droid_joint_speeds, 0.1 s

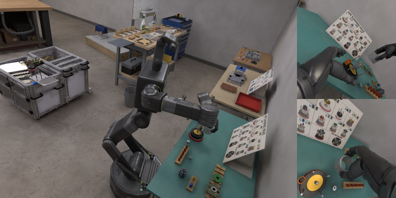R joints 99 19 -105 112 -116 100 -50, 432 -69 1001, 1 0 -100, 80 -60 1, 53, tips 15 12 124, 24 80 125, 6 80 125, -10 43 56, -22 42 51. L joints -20 13 1 112 96 -38 3, 362 112 903, 19 -98 -9, -98 -19 0, 96, tips 15 12 123, 21 -106 124, 4 -106 125, -13 -107 122, -28 -104 102. Torso joints 346. Base. Camera 105 -1127 1840, -9 82 -56, 97 21 14

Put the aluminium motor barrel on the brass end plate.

[0.08, -0.69, 0.07, -0.25, 0.34, 0.13, 0.39, 0.61, 0.000, 0.000, 0.000, 0.000, 0.000, 0.000, 0.000, 0.000, 0.000, 0.000, 0.000, 0.000, 0.000, 0.000, 0.000, 0.00, 0.00, -0.01, 0.01, -0.02, 0.01, 0.02, 0.00, 0.000, 0.000, 0.000, 0.000, 0.000, 0.000, 0.000, 0.000, 0.000, 0.000, 0.000, 0.000, 0.000, 0.000, 0.000, -0.002, 0.000, 0.000, 0.00]
